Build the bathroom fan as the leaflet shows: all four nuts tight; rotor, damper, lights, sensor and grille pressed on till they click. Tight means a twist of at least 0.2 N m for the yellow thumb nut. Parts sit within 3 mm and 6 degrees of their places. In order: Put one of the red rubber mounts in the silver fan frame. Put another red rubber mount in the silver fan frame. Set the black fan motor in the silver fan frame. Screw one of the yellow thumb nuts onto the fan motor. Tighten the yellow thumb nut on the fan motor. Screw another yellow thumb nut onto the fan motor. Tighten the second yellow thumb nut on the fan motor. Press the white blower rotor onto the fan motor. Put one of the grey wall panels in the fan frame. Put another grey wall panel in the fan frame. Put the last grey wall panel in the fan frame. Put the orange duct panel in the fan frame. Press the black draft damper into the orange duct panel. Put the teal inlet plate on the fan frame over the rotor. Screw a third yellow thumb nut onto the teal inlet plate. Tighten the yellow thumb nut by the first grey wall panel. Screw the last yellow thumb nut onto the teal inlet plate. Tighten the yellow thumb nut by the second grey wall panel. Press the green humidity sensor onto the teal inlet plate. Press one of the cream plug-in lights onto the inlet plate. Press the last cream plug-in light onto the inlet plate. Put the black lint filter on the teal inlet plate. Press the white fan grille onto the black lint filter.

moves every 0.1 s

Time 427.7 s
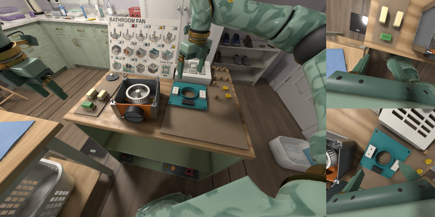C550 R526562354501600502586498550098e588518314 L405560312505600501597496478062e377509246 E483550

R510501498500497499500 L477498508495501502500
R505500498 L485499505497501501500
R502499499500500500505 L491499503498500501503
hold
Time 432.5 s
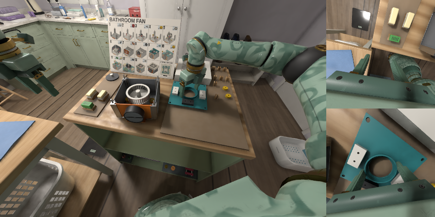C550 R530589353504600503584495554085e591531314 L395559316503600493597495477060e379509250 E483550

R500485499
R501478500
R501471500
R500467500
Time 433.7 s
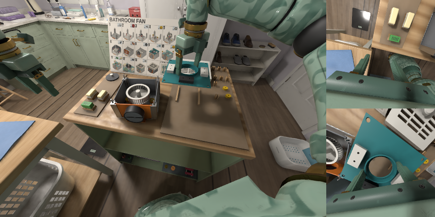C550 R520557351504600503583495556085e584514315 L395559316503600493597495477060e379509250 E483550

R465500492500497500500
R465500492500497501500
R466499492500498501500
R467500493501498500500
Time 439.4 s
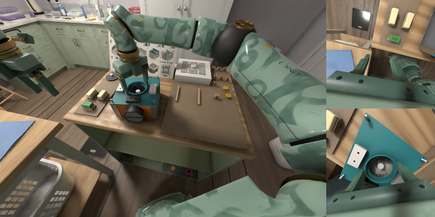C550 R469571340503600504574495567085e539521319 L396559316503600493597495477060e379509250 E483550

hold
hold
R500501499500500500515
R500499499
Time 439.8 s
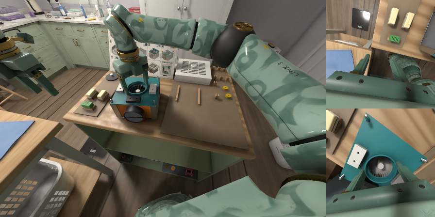C550 R469571340503600504574495567085e539522319 L396559316503600493597495477060e379509250 E483550

R500496500
R501491500
R502485500
R504480500500499500496
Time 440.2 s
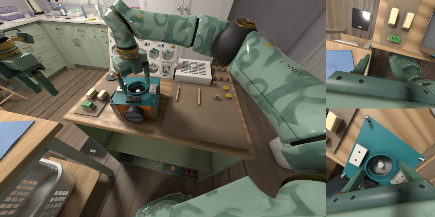C550 R470568340503600504574495567100e539520319 L396559316503600493597495477060e379509250 E483550

R510481501500495500500
R518486501500490500495
R526492502500485500500
R531496503500483500495
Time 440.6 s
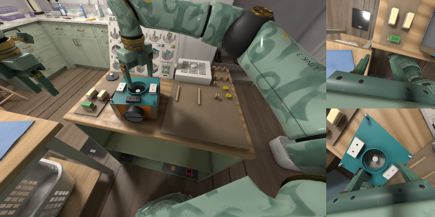C550 R475562341502600504567495574091e546515319 L396559316503600493597495477060e379509250 E483550

R533497503500482500500
R533497503499482500494
R534498503499481500500
R534498504500482499495
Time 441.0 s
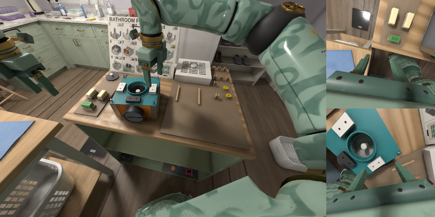C550 R489561342501600504545496589080e560514320 L396559316503600493597495477060e379509250 E483550

R534498504500482499500
R533497505500482500495
R533498505499482500500
R533497505500482500495
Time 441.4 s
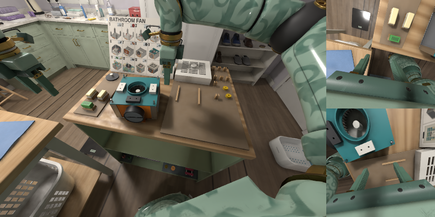C550 R505560345499600505516495599070e572513318 L396559316503600493597495477060e379509250 E483550

R534498504500482499500
R534499504500482499495
R533500504499482500500
R533501505499482500496
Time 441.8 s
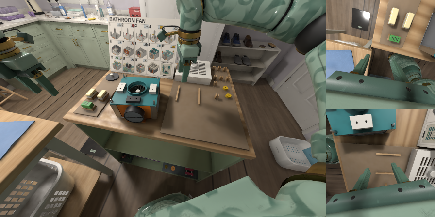C550 R517560346499600505493495600060e584512314 L396559316503600493597495477060e379509250 E483550

R534503503500482499500
R535505501500482499497
R536507500500482500500
R537509502500482500497
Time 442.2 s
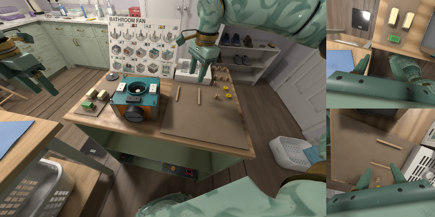C550 R532562347498600504467496594053e595513309 L396559316503600493597495477060e379509250 E483550

R537510502500482500500
R535510502500482499497
R535511501500481499500
R535511501500481500497
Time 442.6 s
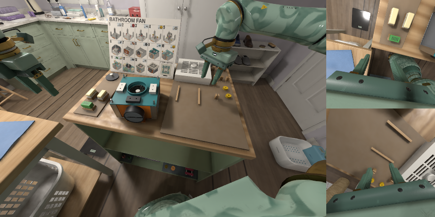C550 R549567349497600503440496580047e605516303 L396559316503600493597495477060e379509250 E483550

R536511501500482500500
R536510501500482499496
R536510500500482499500
R535511500500482500497
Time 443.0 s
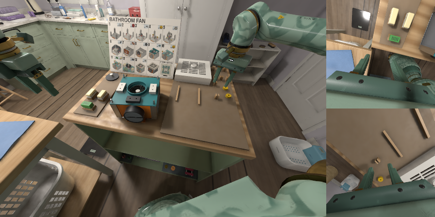C550 R564572349496600502421496561040e613519296 L396559316503600493597495477060e379509250 E483550

R535511501500482500500
R534512502500483499500
R529516501500486499500
R522520500500489500500
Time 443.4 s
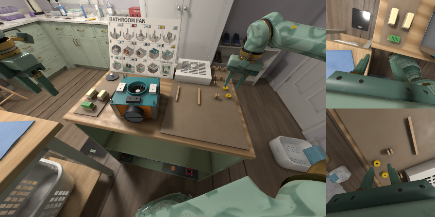C550 R577577350496600501409496542037e619523290 L396559316503600493597495477060e379509250 E483550

R512522500
R505522499500498500503
R500516499
R499509499500500499496
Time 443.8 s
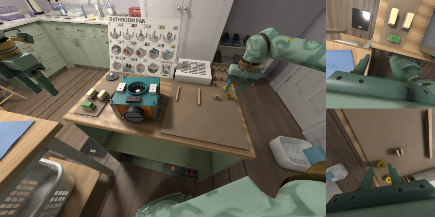C550 R581586350495600500406496535040e620526289 L396559316503600493597495477060e379509250 E483550

R499504499
hold
hold
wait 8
R500501499501500501500
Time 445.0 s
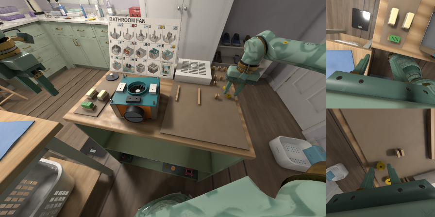C550 R581588350496600500406496535036e620526289 L396559316503600493597495477060e379509250 E483550

R499503499
R499505499
R499506499
R500507499
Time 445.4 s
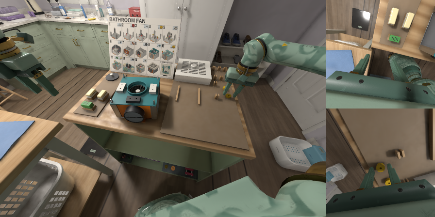C550 R581590349495600501406495535036e620527289 L396559316503600493597495477060e379509250 E483550

R500506499
R500504499
hold
hold
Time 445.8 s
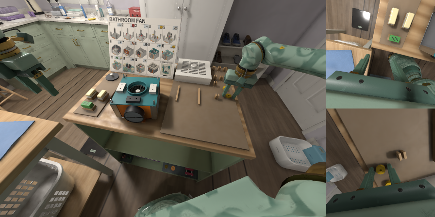C550 R581592349495600501406495535036e620528289 L396559316503600493597495477060e379509250 E483550

hold
R500499499500501500493
hold
R500500500500500500493
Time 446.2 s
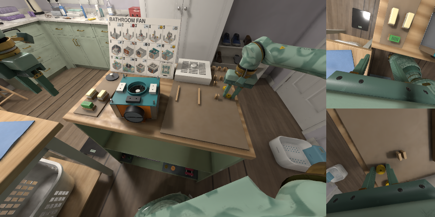C550 R581592349495600501407495535029e620528289 L396559316503600493597495477060e379509250 E483550

hold
R500500499500500500493
hold
hold
R500499500500500500504
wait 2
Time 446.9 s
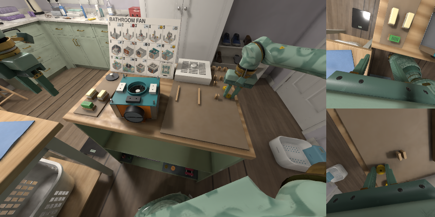C550 R581592349495600501407495535025e620528289 L396559316503600493597495477060e379509250 E483550

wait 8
R501497499
R501493500
R500485500
R499478500
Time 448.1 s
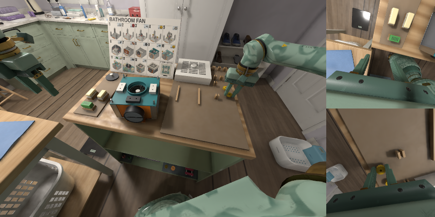C550 R581589349495600501407495535025e620527289 L396559316503600493597495477060e379509250 E483550

R494471498
R488468496500499500500
R475468494500495500500e492484508
R462471493500492500500
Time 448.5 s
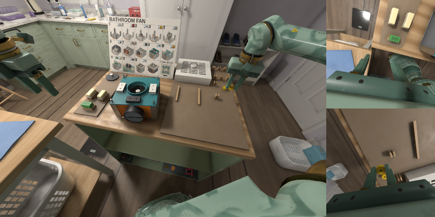C550 R577578349495600501406495534025e619523290 L395559316503600493597495477060e379509250 E483550

R454475491500491500500
R451480490499492500500
R450481491499492500500
R451481490500491500500
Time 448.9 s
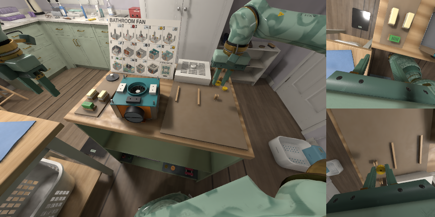C550 R558569346496600500403496522025e610517299 L395560316503600493597495477060e379510250 E483550

R451481489500491501500
R451483490500492501500
R451485490500492500500
R451487490500492500500
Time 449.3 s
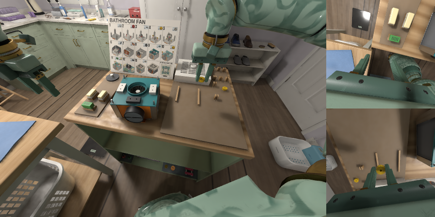C550 R534561341496600500400496508025e597511307 L395560316503600493597495477060e379510250 E483550

R450490489500492501500
R450493488500493501500
R449497488500493501500
R448499488500494501500
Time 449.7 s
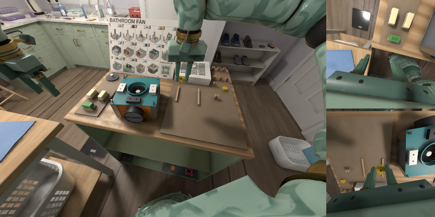C550 R513558336496600499400496497025e581508314 L395560316503600493597495477060e379510250 E483550

R448500488500494501500
R448500489500494500500
R448499489500494501500
R449499489501494501500
